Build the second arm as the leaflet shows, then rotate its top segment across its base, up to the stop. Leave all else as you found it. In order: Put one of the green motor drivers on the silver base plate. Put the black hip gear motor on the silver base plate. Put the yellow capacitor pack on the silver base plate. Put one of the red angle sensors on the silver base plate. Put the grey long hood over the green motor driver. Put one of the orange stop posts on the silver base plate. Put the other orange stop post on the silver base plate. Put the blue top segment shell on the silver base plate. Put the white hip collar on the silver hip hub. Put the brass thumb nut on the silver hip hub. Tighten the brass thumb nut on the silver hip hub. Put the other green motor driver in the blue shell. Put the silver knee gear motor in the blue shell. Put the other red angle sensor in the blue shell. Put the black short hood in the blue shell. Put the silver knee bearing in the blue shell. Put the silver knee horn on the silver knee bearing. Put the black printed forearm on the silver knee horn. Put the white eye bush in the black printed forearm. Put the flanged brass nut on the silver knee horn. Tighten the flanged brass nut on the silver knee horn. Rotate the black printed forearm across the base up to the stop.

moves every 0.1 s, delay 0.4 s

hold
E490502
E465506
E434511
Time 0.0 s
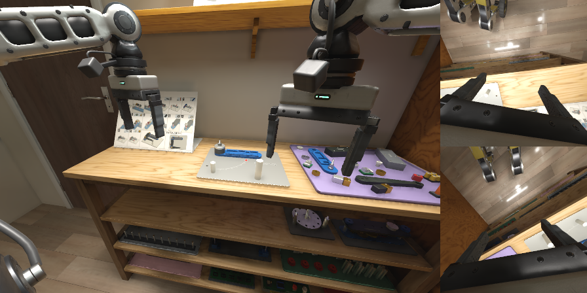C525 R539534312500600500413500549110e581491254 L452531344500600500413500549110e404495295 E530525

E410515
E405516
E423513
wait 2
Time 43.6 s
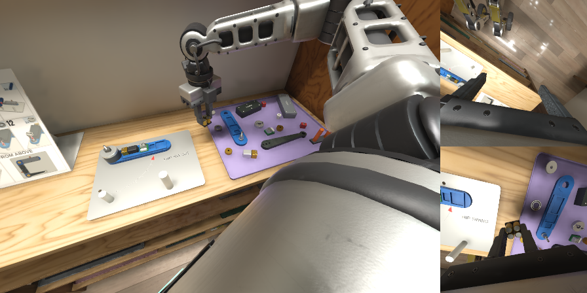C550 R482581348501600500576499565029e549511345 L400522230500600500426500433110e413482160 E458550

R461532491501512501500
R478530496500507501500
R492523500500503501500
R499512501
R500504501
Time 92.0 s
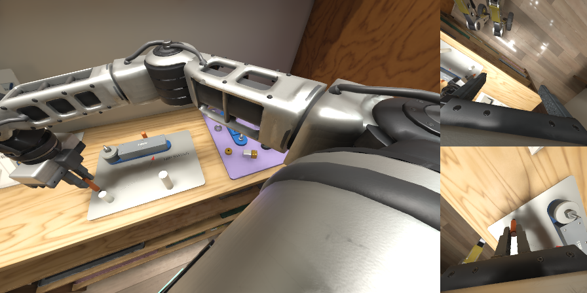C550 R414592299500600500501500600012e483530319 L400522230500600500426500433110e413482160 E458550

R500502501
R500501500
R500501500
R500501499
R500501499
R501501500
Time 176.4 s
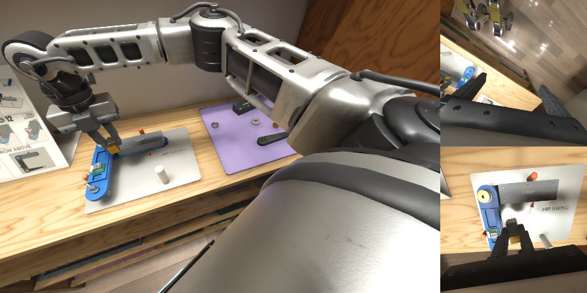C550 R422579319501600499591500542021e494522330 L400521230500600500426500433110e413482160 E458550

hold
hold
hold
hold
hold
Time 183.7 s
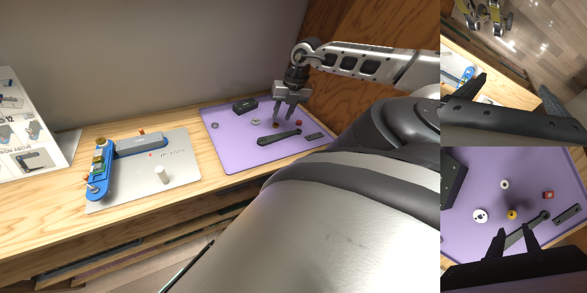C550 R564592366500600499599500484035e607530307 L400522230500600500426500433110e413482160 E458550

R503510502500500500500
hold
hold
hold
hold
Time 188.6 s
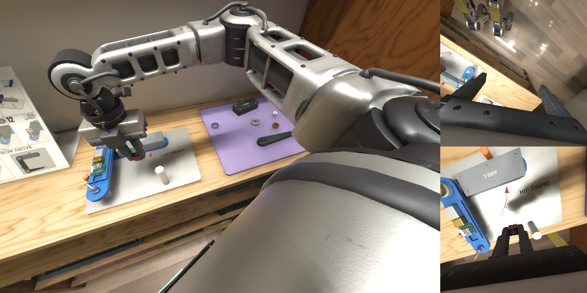C550 R440582310501600500596499527019e506522338 L400522230500600500426500433110e413482160 E458550

R487517496
R497511501
hold
hold
hold
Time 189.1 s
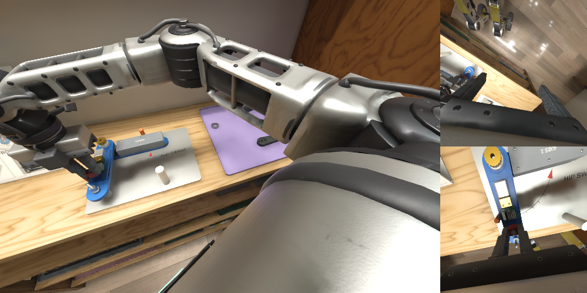C550 R420586302501600500594500533019e488526325 L400522230500600500426500433110e413482160 E458550

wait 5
R500502501501499500500
R500503501
R500503500500499500500
hold
R500501500
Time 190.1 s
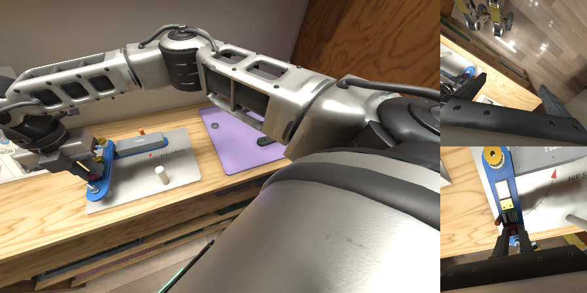C550 R420587302500600500594500533019e488526325 L400522230500600500426500433110e413482160 E458550

R499501500500501500500
R500501500
hold
R501501500
R501501500500499500500
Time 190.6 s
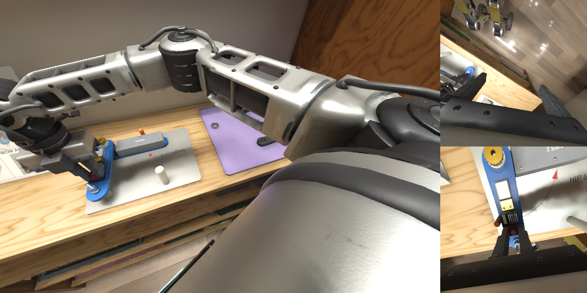C550 R420588302500600500594500534019e488527325 L400522230500600500426500433110e413482160 E458550

R500502500
R499502500500500500500
hold
hold
hold
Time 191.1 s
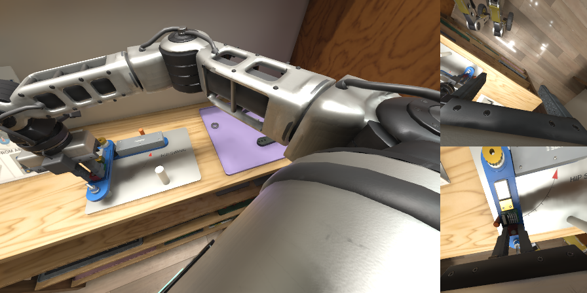C550 R420589302500600500594500534019e488527325 L400522230500600500426500433110e413482160 E458550

R500505500
R500509500
R500511500
R500515500
hold
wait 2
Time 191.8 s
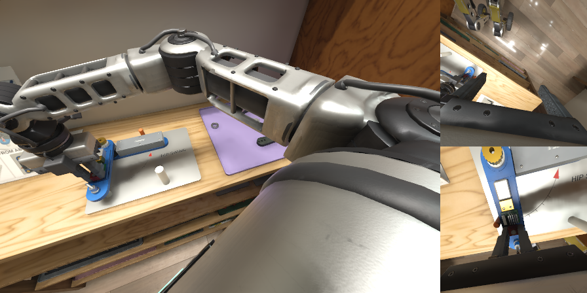C550 R419590302500600500594500534019e487528325 L400522230500600500426500433110e413482161 E458550

R500510501
R500505501
R500502501
R500499500
R500498500
hold
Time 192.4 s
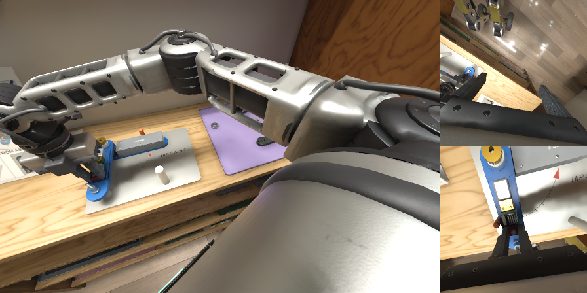C550 R420590302500600500594500534019e488528325 L400522230500600500426500433110e413482160 E458550

hold
R500499501500500500510
R500500501
hold
hold
R500501499
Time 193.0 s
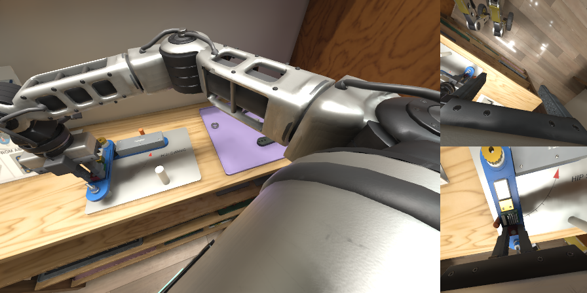C550 R420590302500600500594500534027e488528325 L400522230500600500426500433110e413482160 E458550

hold
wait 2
R501489501
R505478505500502500536
R519476517500507500500
R535482530500512500500
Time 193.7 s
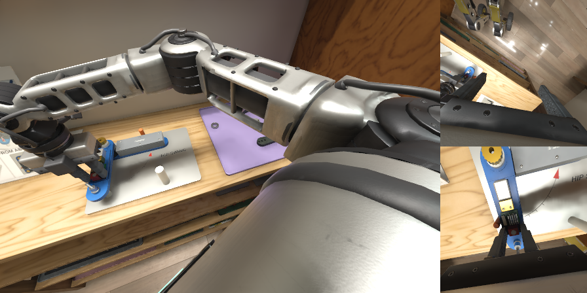C550 R420590302500600500594500534029e488528325 L400522230500600500426500433110e413482160 E458550

R544492538500515500500
R546500540499516500500
R547505541499517500500
R548506542500517499500
R548506542500516499500
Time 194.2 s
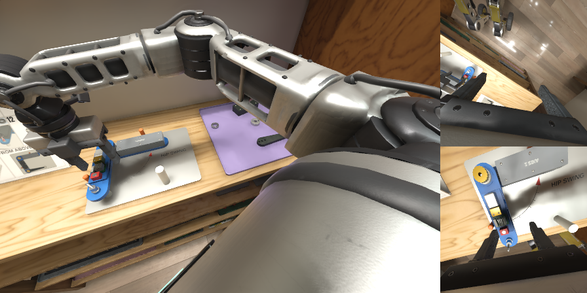C550 R430581311500600500598500522065e501522335 L400522230500600500426500433110e413482160 E458550

R548505541500516499500
R548506541500516499500e549499507
R547506541500517499500
R546505541500517500500
R547504541500516500500
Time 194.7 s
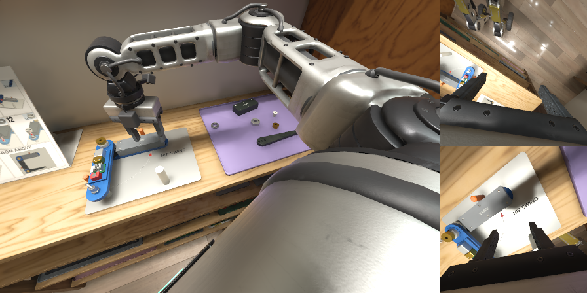C550 R453583331500600500600500494065e524523345 L400522230500600500426500433110e413482160 E458550

R548505541500516500500
R547506541500516499500
R547506541500516499500
R547505541500517500500e528500492
R547505541501517500500
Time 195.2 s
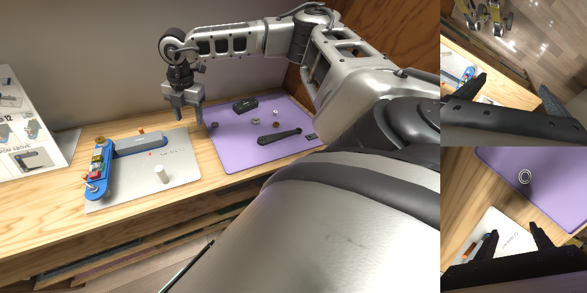C550 R478584353500600500593500464065e550523346 L400521230500600500426500433110e414482161 E458550

R547505541501516500500
R547506541500516499500
R546505541500516499500
R544508538500515500500
R539512534501514500500
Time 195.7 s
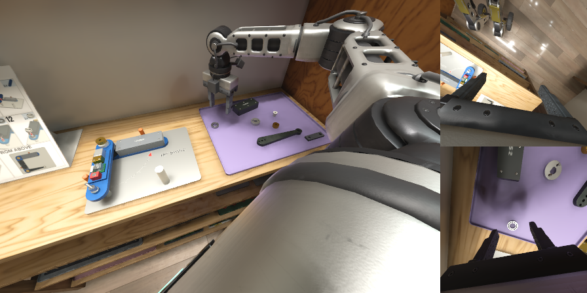C550 R506588378500600500576500435065e570526341 L400522230500600500426500433110e413482160 E458550

R525515522501509500500
R510515510
R501510502
hold
hold
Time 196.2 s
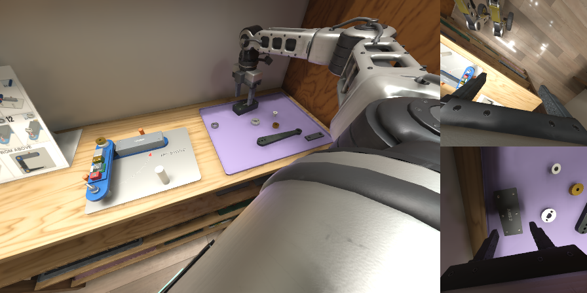C550 R528592396500600499557500418065e572528340 L400522230500600500426500433110e413482160 E458550

R500500500
hold
hold
R499508500500501500500
R499515500
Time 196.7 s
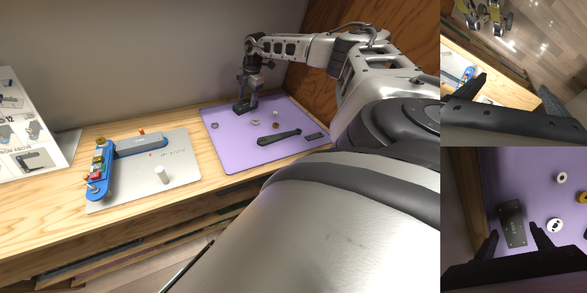C550 R530596399500600500555500416065e572529341 L400522230500600500426500433110e413482160 E458550

R499516500
R500512500
R500507500
hold
hold
R500500500500500499460
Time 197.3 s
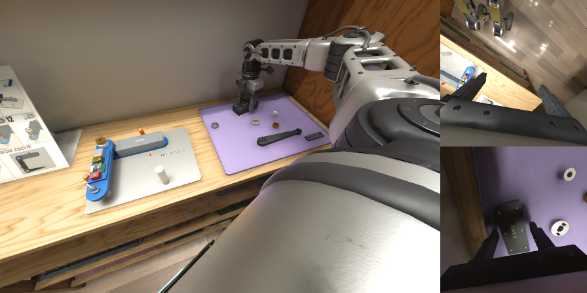C550 R530602399500600500554500416065e571531341 L400522230500600500426500433110e413482160 E458550

R500500500500500499460
R500500500500500500460
R500500500500500500490
R500500500500500500490
R500500500500500500490
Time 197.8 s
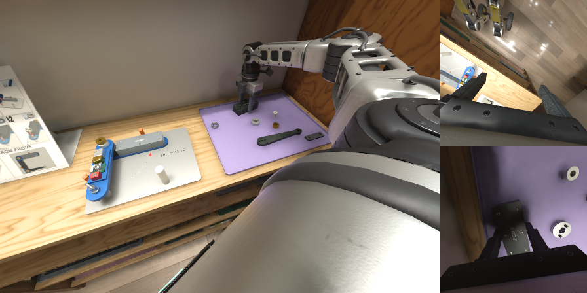C550 R530603399500600500554500416048e570531341 L400522230500600500426500433110e413482160 E458550

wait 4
R496491497500499500500
R490482493500496500500
R476480482500492500500e502491500
R463485472500488500500e499491501
R455488466500485500500
R453490464499484500500
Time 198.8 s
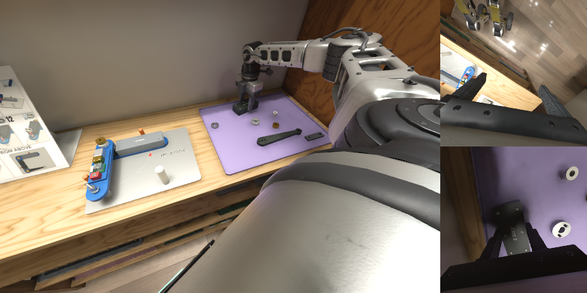C550 R529601398500600500555500417048e571530341 L400522230500600500426500433110e413482160 E458550

R451491463499483500500
R452491463500484500500
R452491464500484501500
R452491464499484500500e469495508
R452491464499484500500e466492507
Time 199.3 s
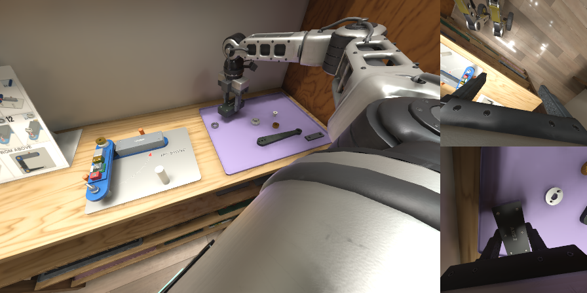C550 R508593382501600500574500433048e566527343 L400522230500600500426500433110e413482160 E458550

R451490464500484500500
R452490463500484500500
R452490463500484501500
R452491464500484501500
R452491464500483500500
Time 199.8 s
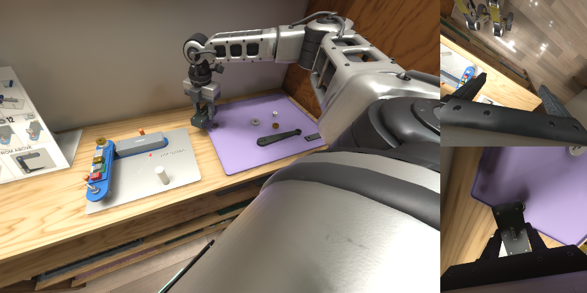C550 R482589362501600500591500458048e549525347 L400522230500600500426500433110e413482160 E458550

R452491464500484500500
R452491464500484500500
R452490464499484501500
R452490464500484501500
R453491464500484500500
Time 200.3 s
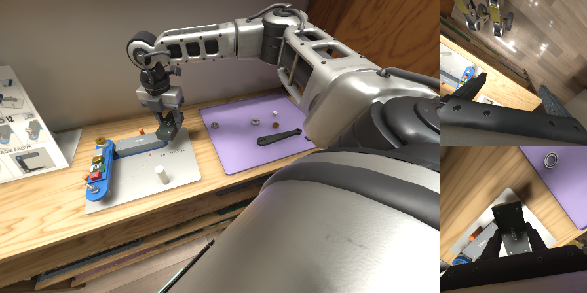C550 R456583342501600500599499487048e525523345 L400522230500600500426500433110e413482160 E458550

R453492464500484500500
R455496466500485501500
R461502470500487501500
R475509481500492501500
R489514493500496501500
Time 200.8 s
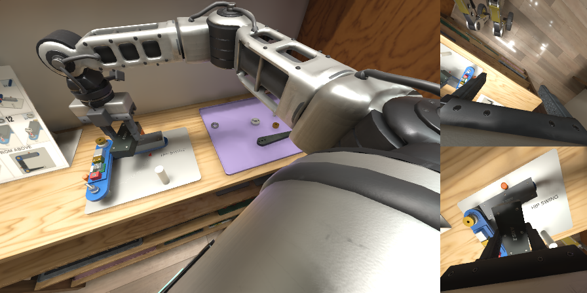C550 R430578323501600500598499517048e498522333 L400522230500600500426500433110e413482160 E458550

R498511500
R500504500
hold
hold
hold
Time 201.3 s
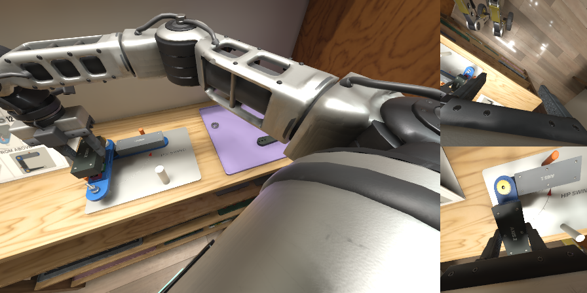C550 R416582312500600500594500534048e487525324 L400522230500600500426500433110e413482160 E458550

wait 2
R500505500
R500511500
R500512500
R500509500
R501505500
hold
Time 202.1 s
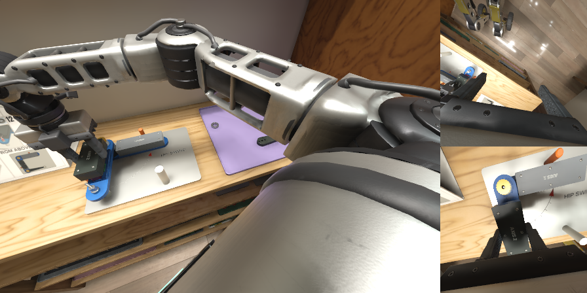C550 R416584312500600500594500533048e487526324 L400522230500600500426500433110e413482160 E458550

R500501500
R499501500500501500500
hold
R500501499
R501501499500499500500
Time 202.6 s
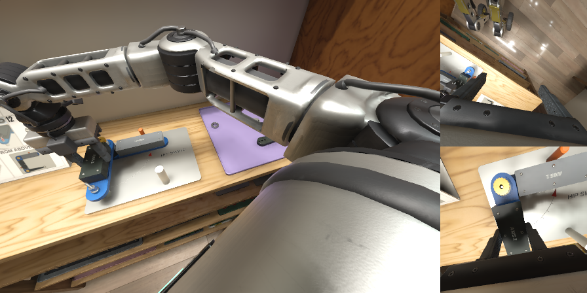C550 R416587312500600500594500533048e487527324 L400522230500600500426500433110e413482160 E458550

R501501500
R500502500
hold
R500502500
hold
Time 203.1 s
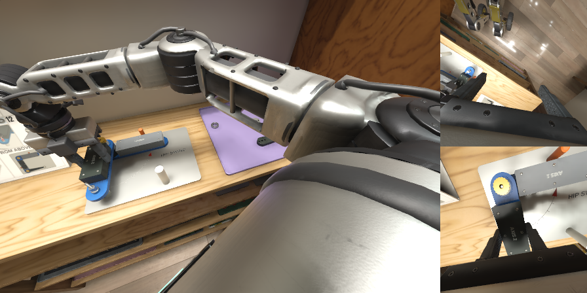C550 R416587312500600500594500533048e487527324 L400522230500600500426500433110e413482160 E458550

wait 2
R500505500
R500510500
R500514500
R500518500
R500518500
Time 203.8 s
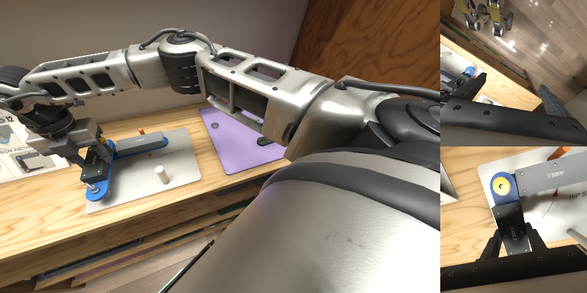C550 R416588312500600500594500533048e487528324 L400522230500600500426500433110e413482160 E458550

hold
R500518500500500499500
hold
hold
R500512500
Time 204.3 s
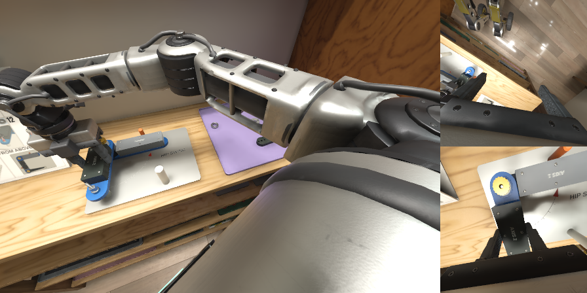C550 R416589312500600500594500533048e486528324 L400522230500600500426500433110e413482161 E458550

R500507500
R500502500
R500499500
R500498500
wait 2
R500499500500500500510
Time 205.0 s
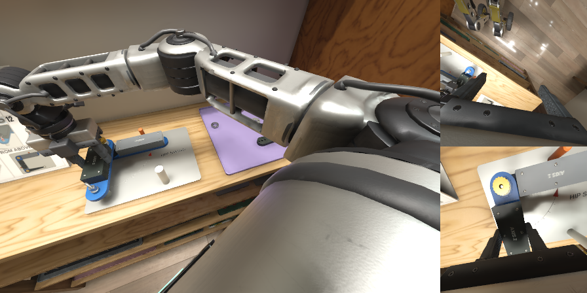C550 R416588312500600500594500533048e487528324 L400522230500600500426500433110e413482160 E458550

R500500500
hold
R500501500500500499500
hold
hold
hold
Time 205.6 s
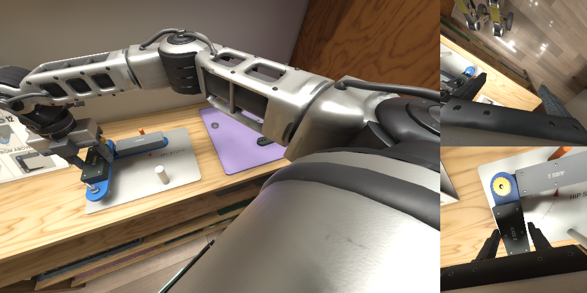C550 R416588312499600500594500533058e487528324 L400522230500600500426500433110e413482160 E458550

hold
R501489500
R503477502500499500500
R516472512500494500500
R531476522500488500490
R543488531500484500500
R548501534500482500500e546495531
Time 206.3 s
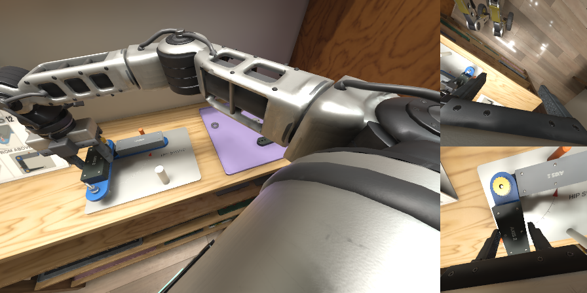C550 R416585312500600500594500533058e488525325 L400522230500600500426500433110e413482160 E458550

R549509535500482499500e548500527
R549512535499482499500
R549514535499481499500
R549514536500481500500
R549513535500482500500
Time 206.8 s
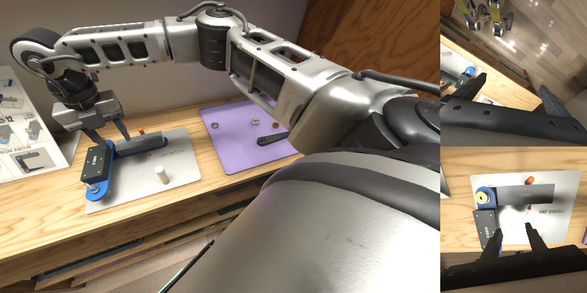C550 R433578324499600501585500553048e504521337 L400522230500600500426500433110e413482160 E458550

R549513535500482499500
R549513535500482499500
R548513535500482500500
R548513535500482500500
R548514534500482499500
